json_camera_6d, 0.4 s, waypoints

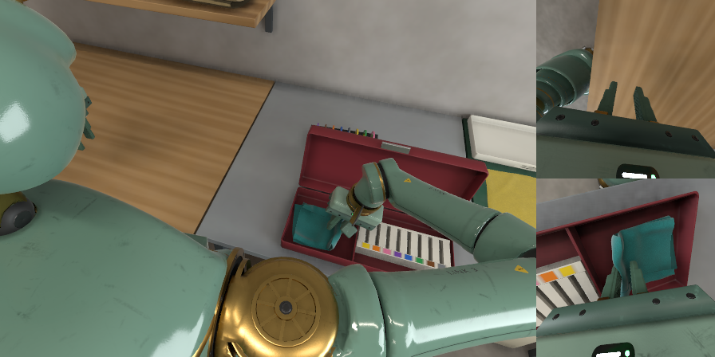R 167 118 743, -24 54 80, -92 -39 -1, 17. L -454 -96 747, -1 63 78, 25 -75 61, 30. Base. Camera 686, 1 -62 -78
{"right": {"position": [0.167, 0.118, 0.743], "rotation": [-0.308, 0.744, -0.593, -0.922, -0.388, -0.009], "gripper": 0.017}, "left": {"position": [-0.454, -0.096, 0.747], "rotation": [-0.969, -0.197, 0.150, 0.247, -0.751, 0.612], "gripper": 0.030}, "base": [0.000, 0.000, 0.000]}

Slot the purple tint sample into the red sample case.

{"right": {"position": [0.172, 0.106, 0.726], "rotation": [-0.308, 0.744, -0.593, -0.921, -0.389, -0.011], "gripper": 0.015}, "left": {"position": [-0.454, -0.096, 0.747], "rotation": [-0.969, -0.197, 0.150, 0.247, -0.751, 0.612], "gripper": 0.030}, "base": [0.000, 0.000, 0.000]}
